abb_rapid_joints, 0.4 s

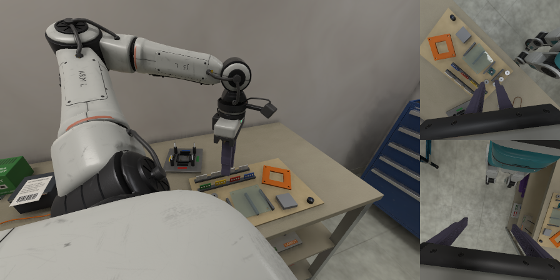R joints 125 30 -89 100 -56 102 -106, 371 -104 1206, 0 0 -100, 0 100 0, 128. L joints 29 117 -28 126 -68 80 -20, 283 433 1047, -1 0 -100, -65 -76 0, 29. Torso joints 403. Base. Head 70 33. Camera 101 84 1393, 29 79 -54, 94 -34 0
T_ROB_R: MoveAbsJ [125.5,30.2,-88.9,100.4,-55.9,102.1,-105.7], vmax, fine, tool0;
T_ROB_R: g_MoveTo 128.0;
T_ROB_L: MoveAbsJ [28.9,117.2,-27.8,126.0,-68.2,79.8,-19.6], vmax, fine, tool0;
T_ROB_L: g_MoveTo 28.5;
Set_torso [403.4];
Set_base [0.0,0.0,0.0];
Set_head [69.9,32.9];

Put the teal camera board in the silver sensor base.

T_ROB_L: MoveAbsJ [24.0,115.8,-34.3,129.2,-76.2,69.5,1.1], vmax, fine, tool0;
Set_base [0.3,0.0,0.0];
